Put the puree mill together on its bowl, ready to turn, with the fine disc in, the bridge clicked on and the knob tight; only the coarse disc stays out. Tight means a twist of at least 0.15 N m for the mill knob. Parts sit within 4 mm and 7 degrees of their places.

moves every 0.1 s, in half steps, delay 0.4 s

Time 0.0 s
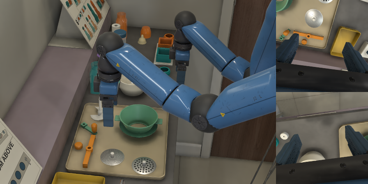C535 R545732598500600500493500400094e600697545 L484709512500600500493500400094e547671468

hold
R494500490
R488500476
R481498464
R478498454
R475498449
R474498445
R473500442
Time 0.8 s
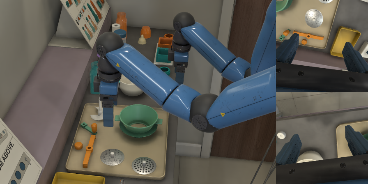C535 R543732594500600500493500400094e600697545 L484709512500600500493500400094e547671468

R471500442
R469500441
R468498443
R472496446
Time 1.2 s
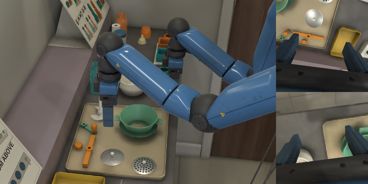C535 R537732583500600500493500400094e601698542 L484709512500600500493500400094e547671468

R473498449
R475500456
R479500463
R488500476
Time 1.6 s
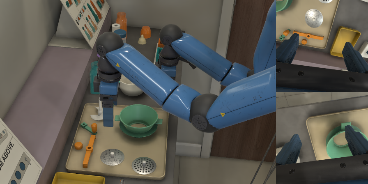C535 R530731570500600501493501400094e601698541 L484709512500600500493500400094e547671468

R497500489
hold
hold
R502500501499500502460
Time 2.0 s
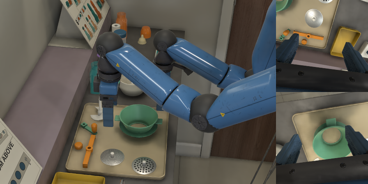C535 R525731561500600500493500400094e599697541 L484709512500600500493500400094e547671468

R505502497500500508460
R508504492502500515460
R511508491502502521500
R511512491501502525464
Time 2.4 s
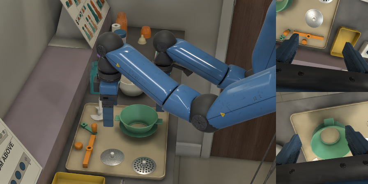C535 R525731560500600500493500400094e598697541 L484709512500600500493500400094e547671468

R511516491501502525500
R509518490503502526500
R505518491503502526500
R503520490502500523500
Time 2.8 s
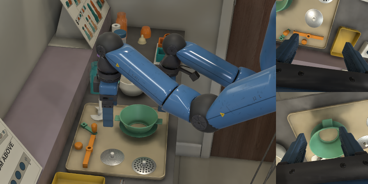C535 R526733558487599501492500400063e606698539 L484709512500600500493500400094e547671468

R500526492501500519500
R500528492500502515500
R502528494501500511500
R501528498502500509500
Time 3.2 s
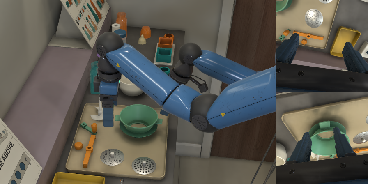C535 R528737556468595503491500400048e621697535 L484709512500600500493500400094e547671468

R498528499
R494528500
R487528501
R483528501
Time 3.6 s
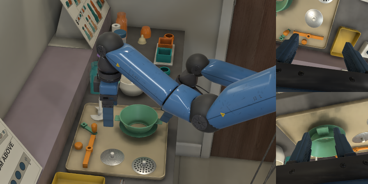C535 R528743555459591504491500400048e629695533 L484709512500600500493500400094e547671468

R485526502
R487522501
R494512500
hold
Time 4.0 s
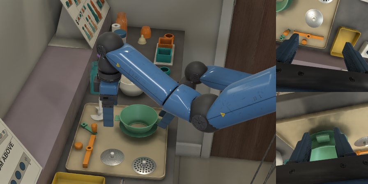C535 R526750555458591504490500400048e629695533 L484709512500600500493500400094e547671468

hold
hold
hold
R501496498500500500460
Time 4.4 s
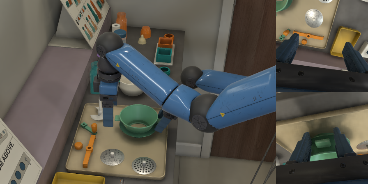C535 R524754555458591504490500400048e626696534 L484709512500600500493500400094e547671468

R501496496500500500460
R501496496500500500460
R501498498500500500460
R500500500500500500469
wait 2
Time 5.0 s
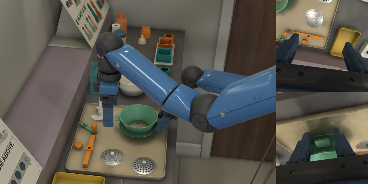C535 R524753555458591504490500400046e627696534 L484709512500600500493500400094e547671468

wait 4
R499492502
R498484501
R498476501
R498472501
R498470501
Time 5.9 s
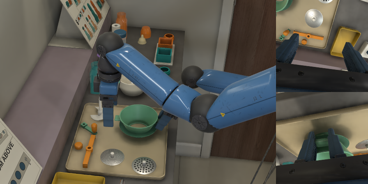C535 R524753555458591504490500400027e627696534 L484709512500600500493500400094e547671468

R498470501
R498468501
R497466503
R497468503
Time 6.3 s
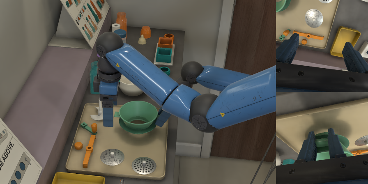C535 R524749555458591504490500400027e626696534 L484709512500600500493500400094e547671468

R498470501
R498470501
R498472501
R498476501
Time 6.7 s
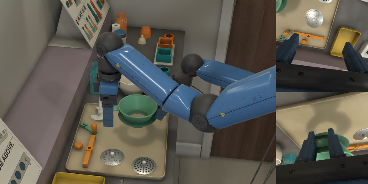C535 R523742556458591504490500400027e625696534 L484709512500600500493500400094e547671468

R498482501
R498490501
hold
hold
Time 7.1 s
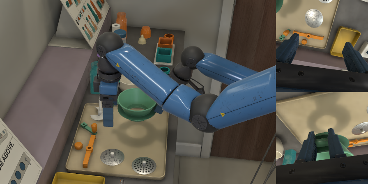C535 R522735556458591504490500400027e624696534 L484709512500600500493500400094e547671468

R499498510 L502504501500500500460
R498498520 L501510502500500500460
R499500527 L501514504500500500460
R498500530 L499516504
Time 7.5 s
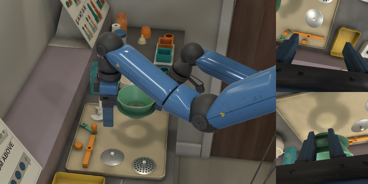C535 R522733556458591504490500400027e623696535 L484709512500600500493500400094e547671468

R497500534 L501518504500500500460
R498500537 L501520504500500500469
R498498537 L501522504
R495498538 L503524505
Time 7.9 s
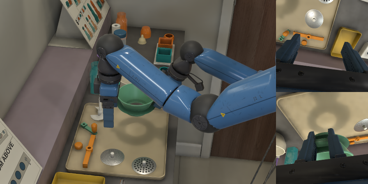C535 R522733560458591504490500400027e621697534 L484711513500600500493500400081e548672468

R496498543 L502526507
R498498545 L500526506
R497498547 L500524506
R497500547 L502524509
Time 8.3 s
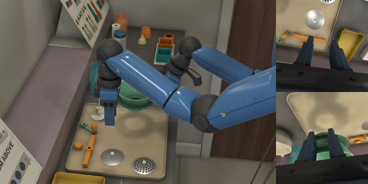C535 R521733568458591504490500400027e617697534 L484716513500600500493500400036e548672468

R495500548 L502526509
R495500548 L500526506
R497498547 L500528506
R498498545 L500528508
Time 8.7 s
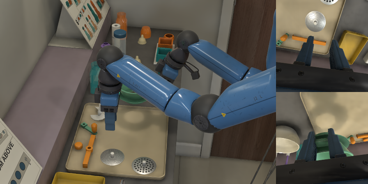C535 R520733578458591504491500400027e612698536 L484722515500600500493500400036e548672468

R498500545 L500526506
R498500545 L500524506
R500500546 L500524506
R500498546 L500524506
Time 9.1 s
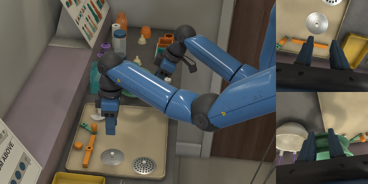C535 R519733589458591504491500400027e606698539 L485728517500600500493500400036e549672469

R501498542 L501524504
R501502540 L503524505
R500502537 L502522507
R501502534 L500520506
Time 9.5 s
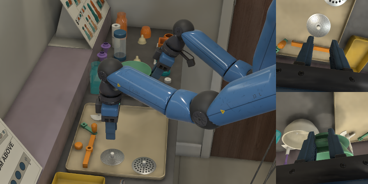C535 R519733599458591504490500400027e601698544 L485734518500600500493500400036e548671470

R501504534 L500518506
R500508531 L501518504
R501506527 L501514504
R500504523 L501510502
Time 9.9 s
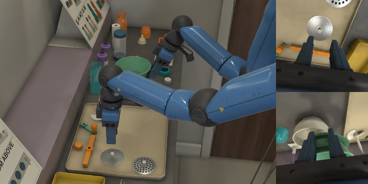C535 R519734608458591504490500400027e597697549 L485739520500600500493500400036e547669471

R501500513 L502506501
hold
hold
hold
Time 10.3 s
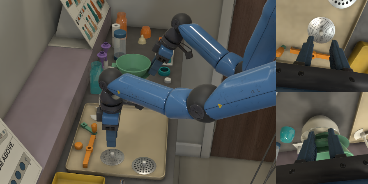C535 R519735615458591504490500400027e595696553 L485743521500600500493500400036e546667473

R500500500
R498504501
R497508503
R497510503
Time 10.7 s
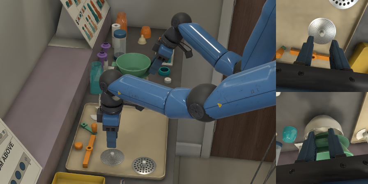C535 R519735617458591504490500400027e594696554 L485744521500600500493500400036e546667473

R497510503
R498508501
R500508500
R501510498
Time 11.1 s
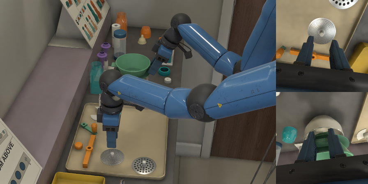C535 R518736617458591504490500400027e594696554 L485744521500600500493500400036e546667473

R501510498
R500510500
R502508501
R502508501
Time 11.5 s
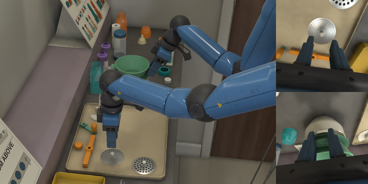C535 R518739617458591504490500400027e594696554 L485744521500600500493500400036e546667473

R502508501
R500498500501500498500
R501496498
hold
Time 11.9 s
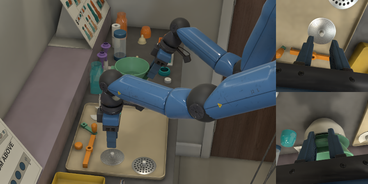C535 R518741617457590504490500400027e594696554 L485744521500600500493500400036e546667473

R500498500
hold
hold
R502498501498500499500
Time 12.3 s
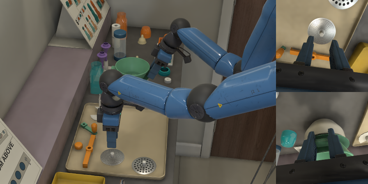C535 R518741617458590504490500400027e594696554 L485744521500600500493500400036e546667473

hold
R504500501
R502502499
R501502498
R500502500
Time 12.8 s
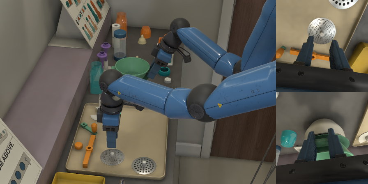C535 R518741617458591504490500400027e594696554 L485744521500600500493500400036e546667473

R500502500
R500502500
R500502500
R502502501
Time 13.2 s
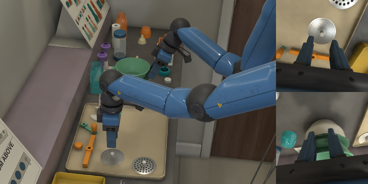C535 R518741617458591504490499400027e594696554 L485744521500600500493500400036e546667473

R500502500
R500502500
R500502500
R501504498
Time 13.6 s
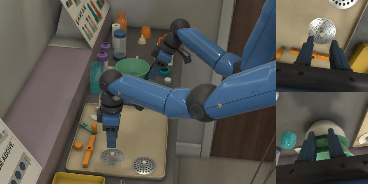C535 R518742618458591503490499400027e594696554 L485744521500600500493500400036e546667473

R501506498
R500500500500500500500
hold
hold
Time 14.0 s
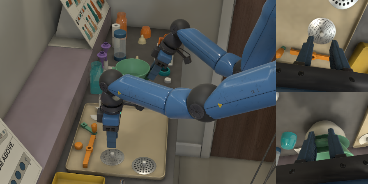C535 R518743618458591504491500400027e594696554 L485744521500600500493500400036e546667473

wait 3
R500500500500500500540
R500500500500500500540
R501500498498500499540
R501500498498500499540
R500500500500500500540
R500498500500500500540
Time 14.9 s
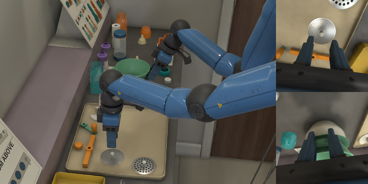C535 R518743618458591504490500400027e594696554 L485744521500600500493500400036e546667473

R500498500500500500536
hold
hold
hold
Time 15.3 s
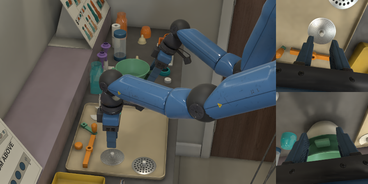C535 R518743618458591504490500400066e594696554 L485744521500600500493500400036e546667473

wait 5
R506490500
R511478499
R515470498
R517464499
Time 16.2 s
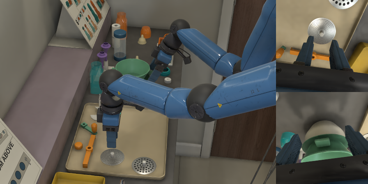C535 R518743618458591504490500400094e594696554 L485744521500600500493500400036e546667473

R515466498
R513470499
R508478502500498500500
R503486503500496500500
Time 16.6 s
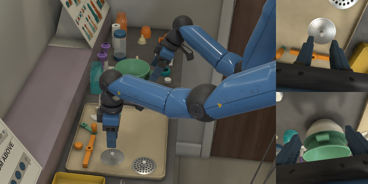C535 R521738617458591504490500400094e595696553 L485744521500600500493500400036e546667473

R502488507500492500500
R503490513500488500500
R503492518500484500500
R504492522500480500500
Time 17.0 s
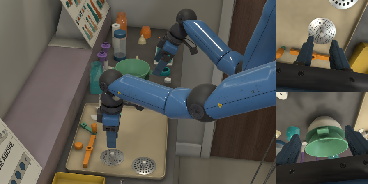C535 R523732617458591503491500400094e596696553 L485744521500600500493500400036e546667473

R503490528500476500500
R503492532500472500500
R504494537500468500500
R504496538499466502500
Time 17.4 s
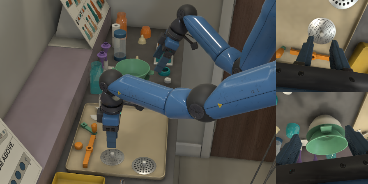C535 R524730621458591499502500400094e594695557 L485744521500600500493500400036e546667473

R504498538499466502500
R506500539500464500500
R504498538500464500500
R504498538500468500500
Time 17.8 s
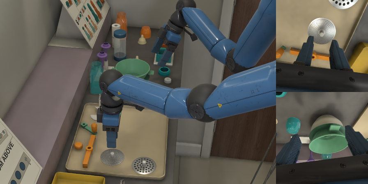C535 R524728628459590489525500403094e590692566 L485744521500600500493500400036e546667473

R503498534500472500500
R502498530500474500500
R503498519500482500500
hold
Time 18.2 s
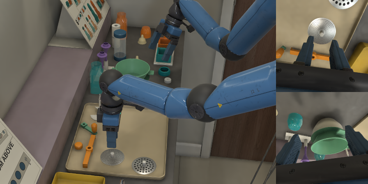C535 R525728637462590478550499413094e585686578 L485744521500600500493500400036e546667473

hold
hold
hold
L500508500500500500490
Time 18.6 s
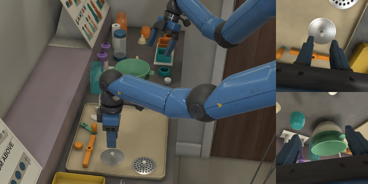C535 R526728642467590471564499423094e582679588 L485744521500600500493500400036e546667473

L500516500
L500520500
L501524498
L500526500
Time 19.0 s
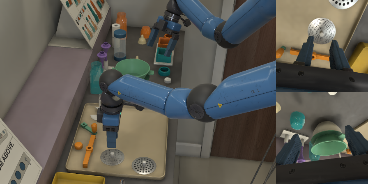C535 R526728642466590472563499423094e582679588 L485744521500600500493500400036e546667473

L500524500
L500522500
L498518501
L498514499e466434526
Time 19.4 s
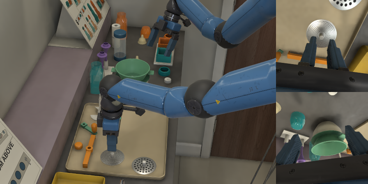C535 R526728642466590472563499423094e582679588 L485750521500600500493500400026e545665474

L501508498
hold
hold
hold
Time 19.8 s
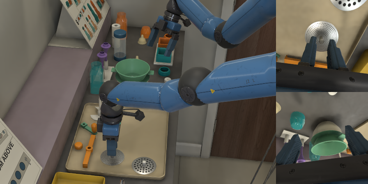C535 R526728642466590472563499423094e582679588 L485754521500600500493500400026e540658477

hold
hold
hold
R501500498 L501498498
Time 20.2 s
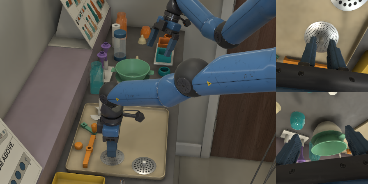C535 R526728642467590472563499423094e582679588 L485755521500600500493500400026e538653479

R501500496 L501498496 B501498500
R502500494 L501498496
L501500498 B500498500
L501500498
hold
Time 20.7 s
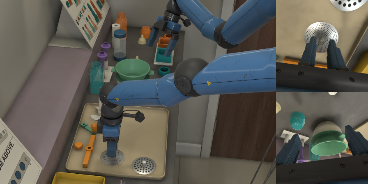C535 R526728642466590472563499423094e582680588 L485755520500600500493500400026e537652480

hold
hold
hold
hold
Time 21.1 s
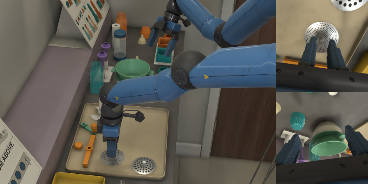C535 R526728642467590472563499423094e582680588 L485755521500600500493500400026e536648482

hold
hold
L500498500
L498498501
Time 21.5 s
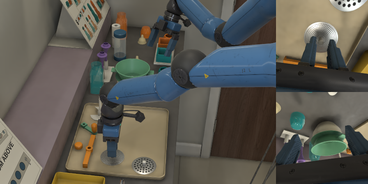C535 R526728642466590472563499423094e582680588 L485755520500600500493500400026e535648482

L495496503
L495494503e516534488
L495492503e521542485
L498490501
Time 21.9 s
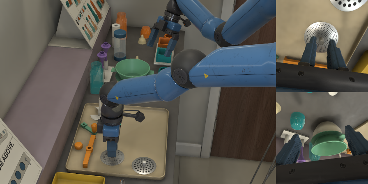C535 R526728642466590472563499423094e582680588 L485755521500600500493500400026e535648482

L500488500
L502486499
L507486496
L507486496
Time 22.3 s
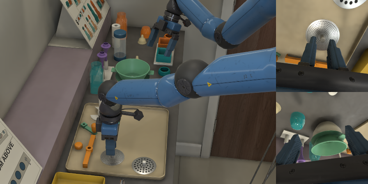C535 R526728642466590472563499423094e582680588 L484754521500600500493500400026e539655479

L505490495
L502494499
hold
hold
